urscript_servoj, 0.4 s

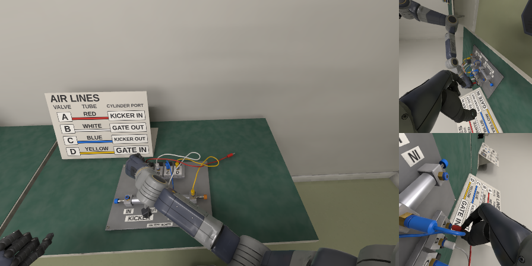R joints -46 26 -9 70 -28 -42 -27, 509 192 94, 77 -17 -61, 23 97 1, 0, tips 13 38 124, 16 55 126, 6 44 69, -10 40 61, -21 40 55. L joints -25 -53 91 114 116 -95 -140, 226 384 225, 79 4 -62, -5 100 1, 41, tips 16 -8 124, 15 -85 125, 6 -44 74, -10 -40 66, -21 -39 60. Torso joints 686. Base. Camera 109 -2 697, 68 -3 -73, -5 -100 0
servoj([-0.8011, 0.4614, -0.1631, 1.2228, -0.4929, -0.7274, -0.4732]) # right
rq_move(255) # right
set_thumb([0.013, 0.038, 0.124]) # right
set_index([0.016, 0.055, 0.126]) # right
set_middle([0.006, 0.044, 0.069]) # right
set_ring([-0.010, 0.040, 0.061]) # right
set_little([-0.021, 0.040, 0.055]) # right
servoj([-0.4431, -0.9236, 1.5961, 1.9941, 2.0280, -1.6512, -2.4423]) # left
rq_move(145) # left
set_thumb([0.016, -0.008, 0.124]) # left
set_index([0.015, -0.085, 0.125]) # left
set_middle([0.006, -0.044, 0.074]) # left
set_ring([-0.010, -0.040, 0.066]) # left
set_little([-0.021, -0.039, 0.060]) # left
set_torso([0.686])
set_base([0.000, 0.000, 0.0000])

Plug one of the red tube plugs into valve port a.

servoj([-0.8002, 0.4534, -0.1621, 1.1978, -0.5025, -0.7090, -0.4569]) # right
set_thumb([0.015, 0.039, 0.124]) # right
set_index([0.016, 0.052, 0.125]) # right
set_middle([0.006, 0.044, 0.070]) # right
set_ring([-0.010, 0.041, 0.062]) # right
set_little([-0.021, 0.040, 0.057]) # right
servoj([-0.4467, -0.9244, 1.5980, 1.9940, 2.0286, -1.6498, -2.4397]) # left
rq_move(146) # left
set_thumb([0.015, -0.008, 0.124]) # left
set_ring([-0.010, -0.040, 0.065]) # left
